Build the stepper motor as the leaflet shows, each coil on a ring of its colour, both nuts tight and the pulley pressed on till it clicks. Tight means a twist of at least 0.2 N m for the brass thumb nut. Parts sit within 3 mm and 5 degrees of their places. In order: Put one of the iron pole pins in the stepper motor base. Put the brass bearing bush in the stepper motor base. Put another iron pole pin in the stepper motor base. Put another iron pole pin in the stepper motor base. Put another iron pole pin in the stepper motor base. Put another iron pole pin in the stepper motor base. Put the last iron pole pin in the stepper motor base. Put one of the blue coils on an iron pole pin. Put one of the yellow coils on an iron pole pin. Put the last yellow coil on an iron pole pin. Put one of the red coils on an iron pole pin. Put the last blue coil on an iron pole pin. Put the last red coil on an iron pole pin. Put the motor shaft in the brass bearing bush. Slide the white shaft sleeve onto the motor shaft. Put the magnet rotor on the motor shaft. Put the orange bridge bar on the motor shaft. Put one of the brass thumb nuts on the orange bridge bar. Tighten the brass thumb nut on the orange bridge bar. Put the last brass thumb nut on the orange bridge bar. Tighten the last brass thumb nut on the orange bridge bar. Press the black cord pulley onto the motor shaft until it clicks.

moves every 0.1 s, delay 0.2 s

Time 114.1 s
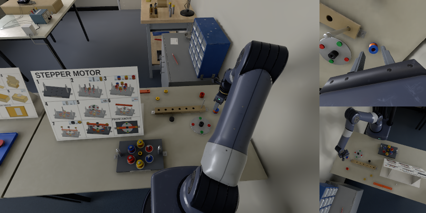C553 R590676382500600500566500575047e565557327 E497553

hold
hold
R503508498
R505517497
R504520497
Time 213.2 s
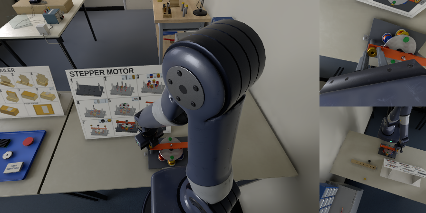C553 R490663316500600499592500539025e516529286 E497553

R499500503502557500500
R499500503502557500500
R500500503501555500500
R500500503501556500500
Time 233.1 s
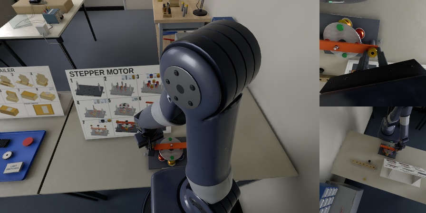C553 R490663316500600500404500471025e516529287 E497553

R500499500500551500500
R500499500500552500500
R499499500500552500500
R499499500500552499500
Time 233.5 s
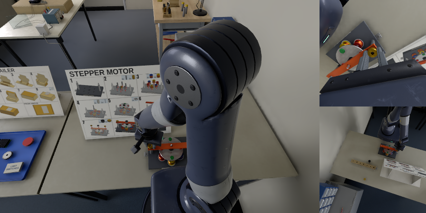C553 R490663316500600500411500545025e515529287 E497553

R499499500500550500500
R499499500500550500500
R498499500500550500500
R498500501501551500500
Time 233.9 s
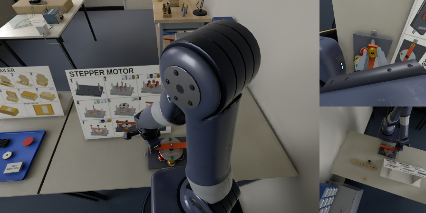C553 R490663316501600500468501595025e515530287 E497553

R498500501501552500500
R498500501501550501500
R498500502501550501500
R498500502501551500500
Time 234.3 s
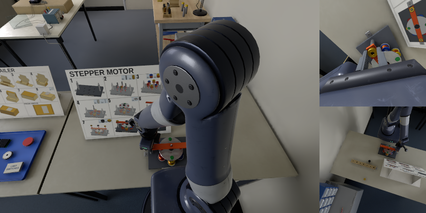C553 R490664316501600499543500590025e515530287 E497553

R499500502501551500500
R499500502501551500500
R499500502501551500500
R499500502502551500500
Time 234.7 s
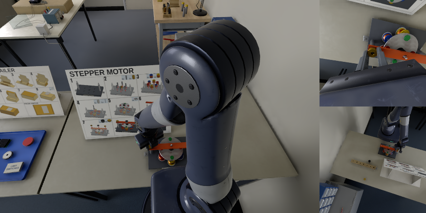C553 R490664316500600499594500535025e515530287 E497553

R499500502501551500500
R500500502501551500500
R500500502501551500500
R500500502501550499500
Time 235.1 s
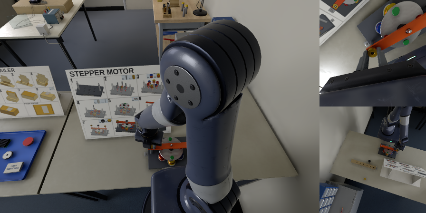C553 R490664316499600499592500460025e515529287 E497553

R500500502501546500500
R500500501501540500500
R499499501500530500500
R499499501500522500500
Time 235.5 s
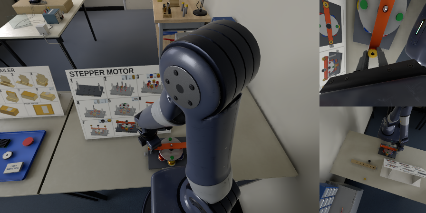C553 R490664316500600500545500410025e515530287 E497553

R500499501501512501500
hold
hold
R500500501500507500500
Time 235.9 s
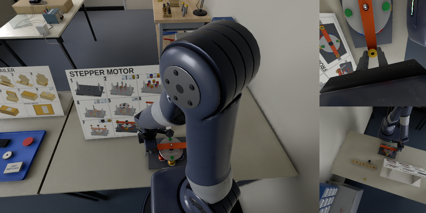C553 R490664316500600500519500402025e516529287 E497553

R500500501500513500500
R500500501500515500500
R500499501500515500500
R500499501501516500500
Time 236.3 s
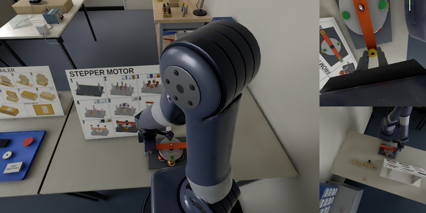C553 R490664316500600500507500400025e515530287 E497553

R501500501501514500500
R501500501500509500500
hold
hold
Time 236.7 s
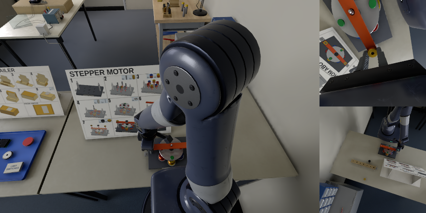C553 R490664316500600500487500401025e515530287 E497553

R500499501500501500510
R500499501500501500509
hold
hold
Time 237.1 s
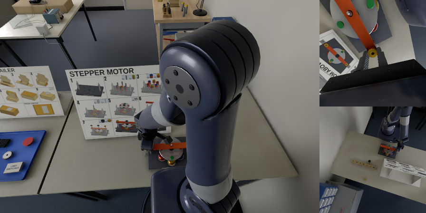C553 R489663316500600500485500401031e515530287 E497553

R502498500
R502489500
R504479501500499500500
R514473508500495500500
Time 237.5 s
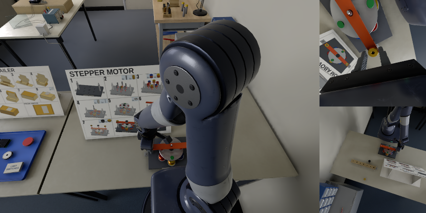C553 R490663316500600500484500401034e517529285 E497553

R526475518500491500508
R536489525500487501500
R541502529500484500500
R544508530500483500500
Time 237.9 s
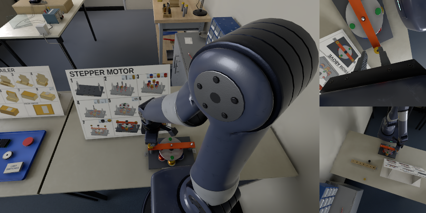C553 R497652322500600500494500400040e526526280 E497553

R545509531500483500500
R545510530500484499500
R545510532501483499500
R544510532501483500500
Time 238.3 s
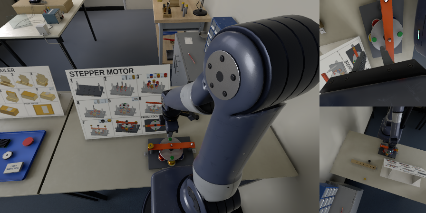C553 R517656334499600500519500402042e530528289 E497553

R544510534500483500500
R539510537500483499500
R536510541501482499500
R530510545501481499500
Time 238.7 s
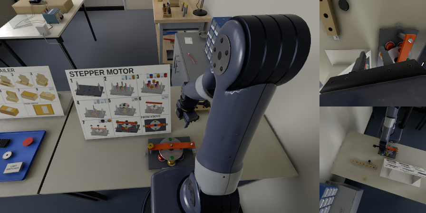C553 R536660348499600499542500409042e537532302 E497553

R524511548500481500500
R517510550500482500500
R512510553501482500500
R506509553501483499500
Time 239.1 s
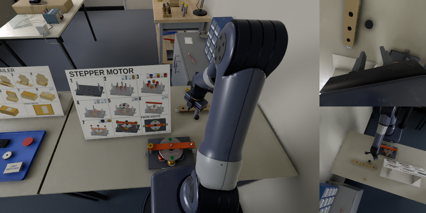C553 R548664368499600499566500425042e542541317 E497553

R503509553501484499500
R501509555501484500500
R501509553501484501500
R501509554501483500500
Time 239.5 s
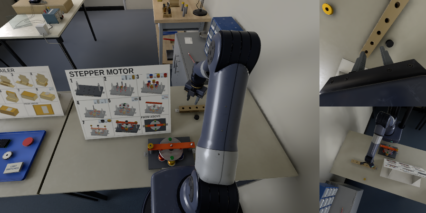C553 R551668391500600499583500444042e543555331 E497553

R501509554500483500500
R501510550500485500500
R502512545501487500500
R501513533502490500500
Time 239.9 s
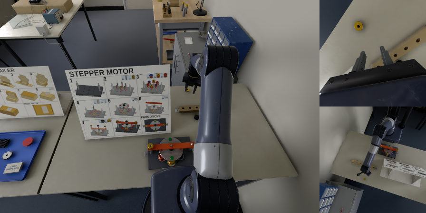C553 R551673415499600499594500466042e544574344 E497553

R501514522501493500500
R501510511
R500506503501499500500
R500501500
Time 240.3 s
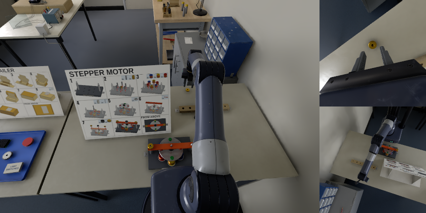C553 R552679428500600499598500479042e544589350 E497553

hold
hold
hold
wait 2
R500499498
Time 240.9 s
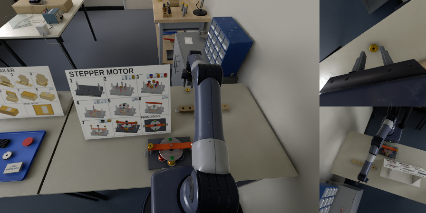C553 R552680428500600500598500480042e544589350 E497553

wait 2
R500499499
hold
R500500499
R501507498
R501514497
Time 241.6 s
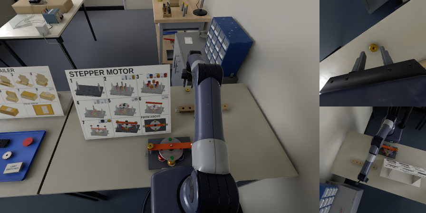C553 R552680428500600500598500479042e544589350 E497553

R501517497
R501515498
R501510499
R501505499
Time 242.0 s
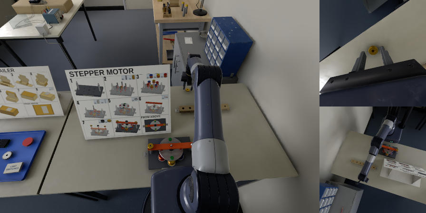C553 R552686427500600500598500480042e544592350 E497553

R500501499
hold
R500499499500500500477
hold
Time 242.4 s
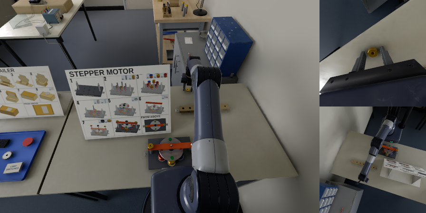C553 R552688427500600500598500479042e544593351 E497553

hold
hold
hold
hold
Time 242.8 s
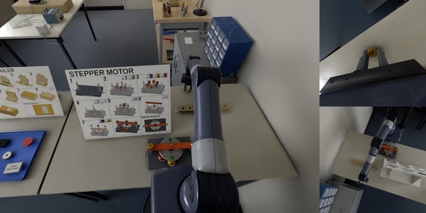C553 R552688427500600500598500479025e544593351 E497553

R500498499
R500489499500500500490
R500479496500499500500
R499470484500495500500
R497468470500490500500
R495474458500486500500
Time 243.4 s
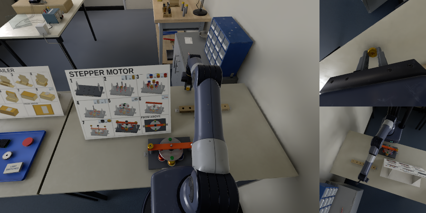C553 R552682426500600500598500481025e544585348 E497553

R495484451499484500500
R495487448499483501500
R494487448499482501500
R495488448500482500500
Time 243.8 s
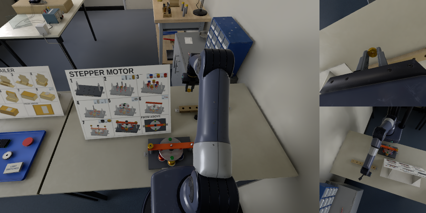C553 R550673408500600500600500502025e543563337 E497553

R495488448500483500500
R495488449499483500500
R494488448499482500500
R494488448499483500500
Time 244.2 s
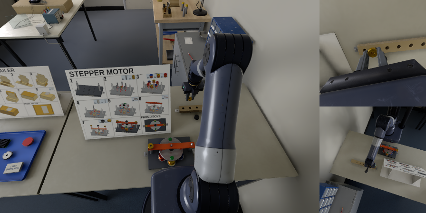C553 R547667386500600500596500529025e541547324 E497553

R495488448499483500500
R495488448499483500500
R495488449500483501500
R495489449500483501500
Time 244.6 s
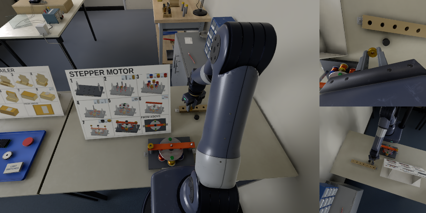C553 R544662364500600500585500553025e540536309 E497553

R495489449499483500500
R495488449499482500500
R495489450500483500500
R495492452500484500500
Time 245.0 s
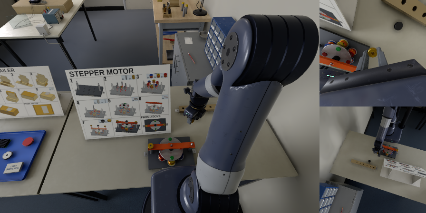C553 R541657342500600500568500573025e538528291 E497553

R495495456499485500500
R497501468499489500500
R499506480499493500500
R500507490
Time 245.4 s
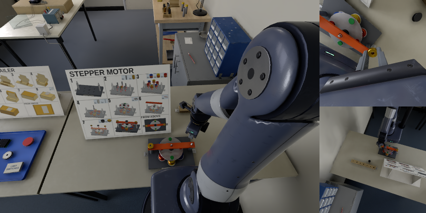C553 R539655322500600500549500587025e537525276 E497553

R500505497500499500500
hold
hold
hold
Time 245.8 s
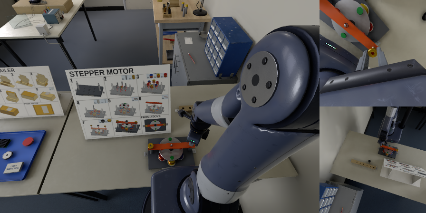C553 R539657318500600499545500589025e537525277 E497553

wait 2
R500500501
hold
R501500501
R501500500
hold
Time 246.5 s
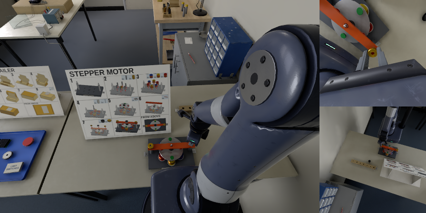C553 R538657319500600499545500589025e537525277 E497553

hold
R502504499
R503508498
R503509498
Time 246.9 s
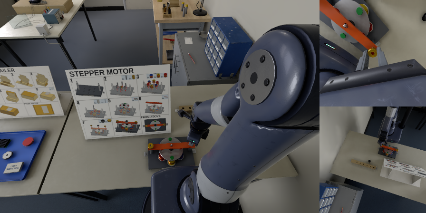C553 R539658319500600500545500589025e537525279 E497553

R502508499
R500506500
R500504500
hold
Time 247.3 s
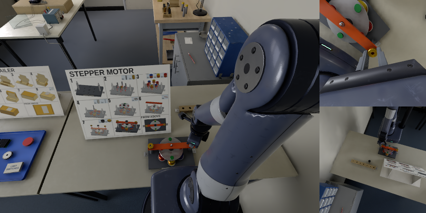C553 R539662318500600499545500589025e537526283 E497553

hold
R500501500500522500500
R500502500500545500500
R500502500500554500500
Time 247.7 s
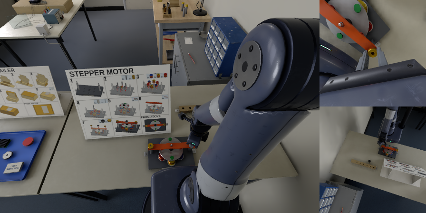C553 R539662318500600500556500583025e537526284 E497553

R500502500500554500500
R500502500500555500500
R500502500500554499500
R500502500500555499500
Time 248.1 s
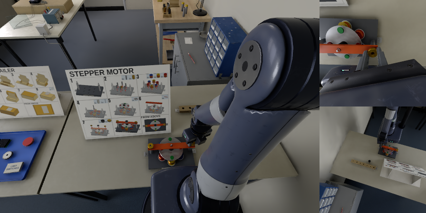C553 R539662318499600500598501517025e538526284 E497553

R500502500500555500500
R500501500500554500500
R500501500500554500500
R500501500500554500500
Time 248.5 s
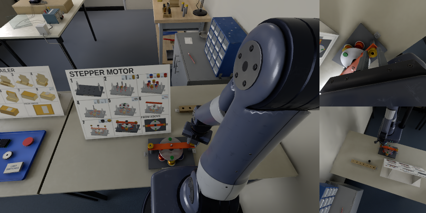C553 R539662318500600500580500440025e538526284 E497553

R501501500500555499500
R501502500500555499500
R501502500500555499500
R501502500500555500500
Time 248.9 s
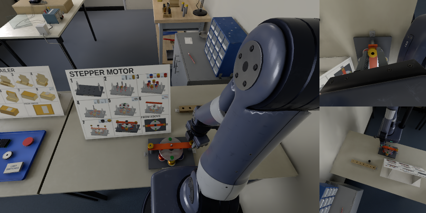C553 R540662318500600500512500401025e538526284 E497553

R501502500500554500500
R501502500500554499500
R501502499500554499500
R501502499500554500500
